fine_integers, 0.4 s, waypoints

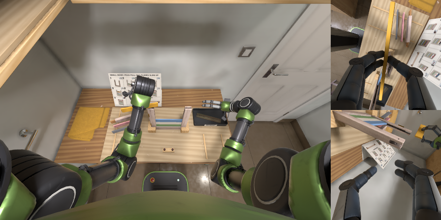R 536 -249 342, 33 88 -35, -33 45 83, 39, tips 0 -29 145, 12 28 146, -12 27 146. L 487 144 404, -12 20 -97, 97 25 -7, 4, tips 0 10 145, 12 -10 146, -12 -11 146. Base. Head 0 60. Camera 100 -1 1042, 49 0 -87, 0 -100 0
53631,-24920,34201,-1488,22480,14345,3936,0,-2886,14532,1151,2783,14644,-1151,2739,14649,48739,14436,40407,-18048,-23026,-1226,358,0,1035,14464,1152,-1012,14612,-1151,-1054,14603,0,0,0,1,10521

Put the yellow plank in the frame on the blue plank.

53625,-24974,34193,-1486,22472,14357,3967,0,-2909,14593,1152,2817,14651,-1151,2773,14656,50857,-1128,40076,-20683,-20861,-1468,0,0,235,14064,1152,-209,14310,-1151,-431,14380,2,7,2,15,10520
